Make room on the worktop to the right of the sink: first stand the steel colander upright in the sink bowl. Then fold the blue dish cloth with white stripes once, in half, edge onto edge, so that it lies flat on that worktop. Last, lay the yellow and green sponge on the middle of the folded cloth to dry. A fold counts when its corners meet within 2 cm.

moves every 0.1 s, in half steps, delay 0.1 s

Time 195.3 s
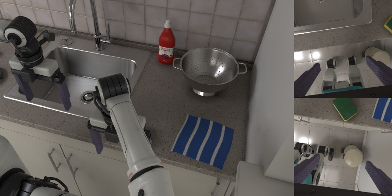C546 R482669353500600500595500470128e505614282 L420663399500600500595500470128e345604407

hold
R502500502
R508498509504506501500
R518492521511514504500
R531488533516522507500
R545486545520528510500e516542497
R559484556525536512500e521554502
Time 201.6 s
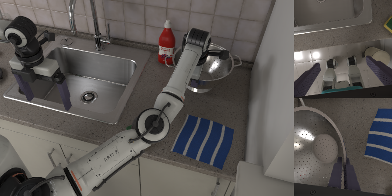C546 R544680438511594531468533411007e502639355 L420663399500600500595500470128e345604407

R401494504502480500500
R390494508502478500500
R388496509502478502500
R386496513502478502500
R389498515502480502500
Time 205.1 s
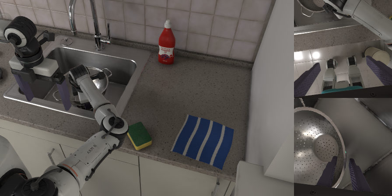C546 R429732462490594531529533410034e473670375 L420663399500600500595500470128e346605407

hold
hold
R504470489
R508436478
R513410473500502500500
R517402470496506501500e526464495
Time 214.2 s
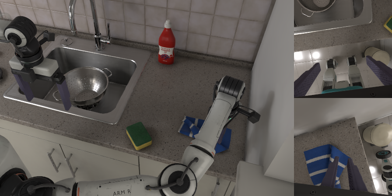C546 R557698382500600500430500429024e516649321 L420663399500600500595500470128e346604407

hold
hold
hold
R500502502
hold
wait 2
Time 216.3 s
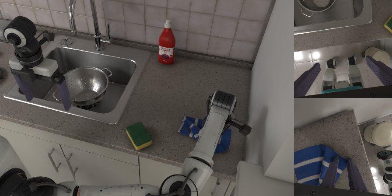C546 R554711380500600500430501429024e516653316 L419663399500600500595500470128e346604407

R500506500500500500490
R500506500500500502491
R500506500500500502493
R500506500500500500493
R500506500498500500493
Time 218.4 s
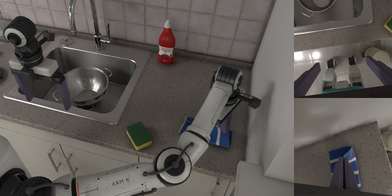C546 R569696396518598506431517430002e514647331 L420663399500600500595500470128e346604407

R529550527504500491500
R522550520503500493500
R515542516501498496526
R508526509
hold
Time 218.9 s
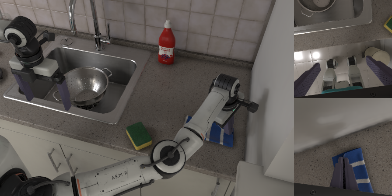C546 R575707402524597508433523429002e511650339 L420663399500600500595500470128e345604407

hold
hold
hold
R502500502502500498500
R519494513504500489500
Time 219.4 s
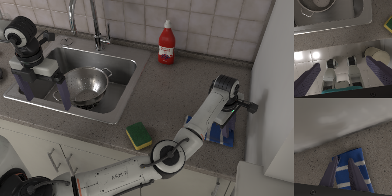C546 R575708402524597509433523429028e511651339 L420663399500600500595500470128e346604407

R535488524507500480500
R531492525508500478500
R520500519508500478500
R512510512505500485500
R508514509
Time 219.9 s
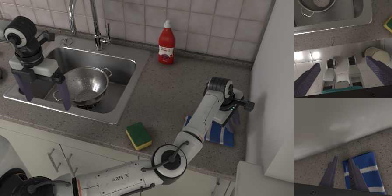C546 R582707407541590514438538431028e512653336 L420663399500600500595500470128e346604407

hold
R500500500
R498476500
R490450500500502502540
R457444496499506506540
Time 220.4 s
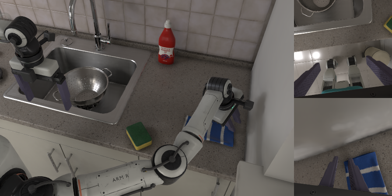C546 R582704408541590515439539432028e512653336 L420663399500600500595500470128e346604407

R425458491498508511540
R406478489497510515540
R398494486497510517537
R394500487497510517500
R394500487497512517500
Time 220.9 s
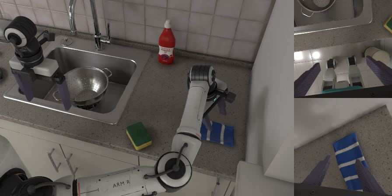C546 R560696405533594510430531436071e514650330 L420663399500600500595500470128e346604407

R394498487495512517500
R394498487495512517500
R392500487497510517500
R392500487497510517500
R394498487495512519500
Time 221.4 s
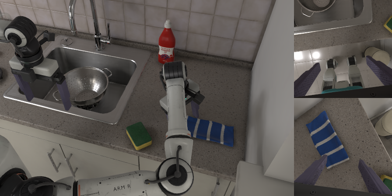C546 R531696402520598506420520443087e515652327 L420663399500600500595500470128e346604407

R392498489495512519500
R392498489497510517500e499492506
R394498489497510517500e499480508
R405496491497510515500e499480508
R417498491497508515500
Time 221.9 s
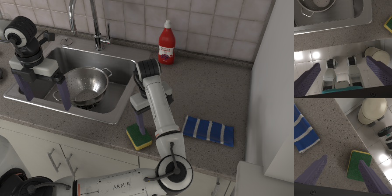C546 R503695399507600502413506452087e515651328 L420663399500600500595500470128e346604407

R442498494498506511500
R465500496497504507500
R484502499499502504500
hold
R500500500
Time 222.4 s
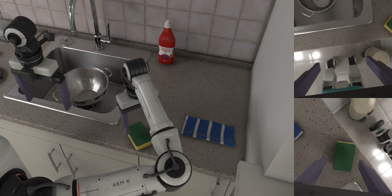C546 R492695398500600500410500455087e514650330 L420663399500600500595500470128e346605407

hold
R500502500
R500520498
R498538498
R498548498500498500500
R498552498
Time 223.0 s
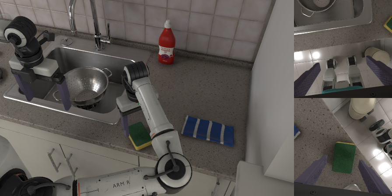C546 R492699398500600500410500455087e514651329 L420663399500600500595500470128e346605407

R498544498
R498534498
R500518498
R500506500
hold
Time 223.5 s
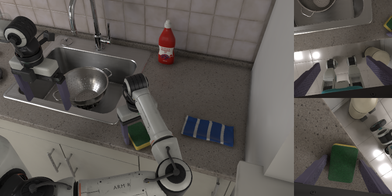C546 R491709397500600500411500455087e514654327 L420663399500600500595500470128e346605407

R500500500500500500464
hold
hold
hold
hold
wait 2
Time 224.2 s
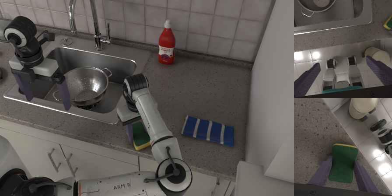C546 R491709398500600500411500455054e514654327 L420663399500600500595500470128e346605407

hold
R500498500
R506480501
R511462502
R513454502
R513458502
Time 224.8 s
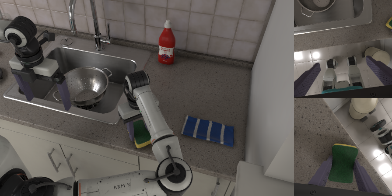C546 R493705398500600500411500455054e515653328 L420663399500600500595500470128e346605407

R509474502
R502492500
hold
R500500500
R504500501
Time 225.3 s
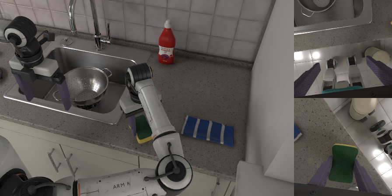C546 R494699398500600500411500455054e514651328 L420663399500600500595500470128e346605407

R525500503500492498500
R552498507498486498500
R577498508497480496500
R592498511497474496500
R598498512495472495500
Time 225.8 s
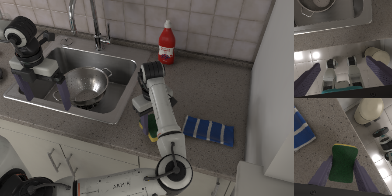C546 R507699399502600499417501444054e515651328 L420663399500600500595500470128e346605407

R598498512495472495500
R598498512497472494500
R600496512497472494500
R602496514497472494500
R600498514497472492500
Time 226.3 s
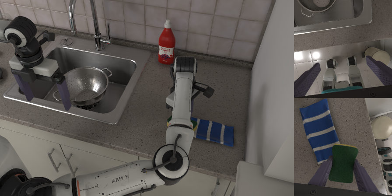C546 R534698402505600495435500424054e513649334 L420663399500600500595500470128e345605407

R596502513499474492500
R586508513499476494500
R565520510499482494500
R542532506499488494500
R521540504
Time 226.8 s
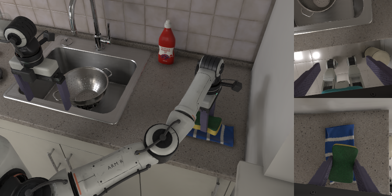C546 R555701405509599494452500412054e507645347 L420663399500600500595500470128e346605407

R509538504500498498500
R505524503
hold
hold
hold
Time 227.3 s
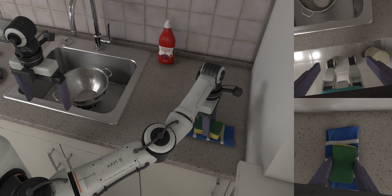C546 R557707405510599494453500412054e506647349 L420663399500600500595500470128e346605407

R500500500500500500528
hold
hold
hold
hold
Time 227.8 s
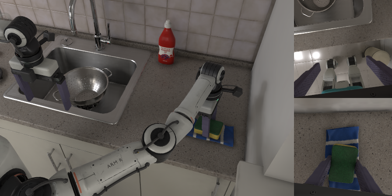C546 R557707405511599494453500412072e506647349 L420663399500600500595500470128e346605407

hold
R500494500
R498466500
R496436501
R488412500
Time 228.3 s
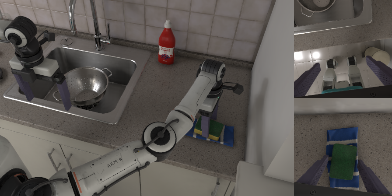C546 R557703405510599494453500412082e506646349 L420663399500600500595500470128e346605407

R478402502
R468402502
R460408501
R464428501
R474450501
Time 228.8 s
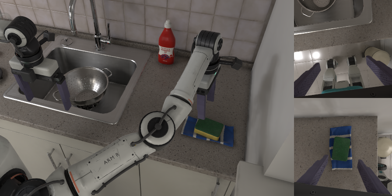C546 R550677406511599495453500412082e505635349 L420663399500600500595500470128e346605407

R486474501
hold
hold
hold
hold
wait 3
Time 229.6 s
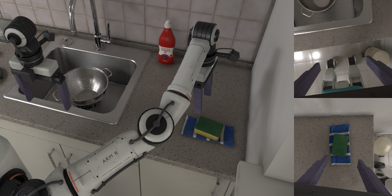C546 R547672406510599494453500412082e504632349 L420663399500600500595500470128e346605407

hold
hold
hold
hold
hold
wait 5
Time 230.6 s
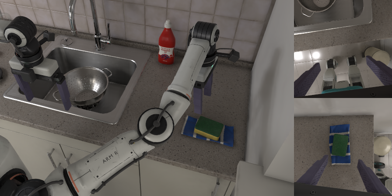C546 R547672406510599494453500412082e504632349 L420663399500600500595500470128e346605407

done
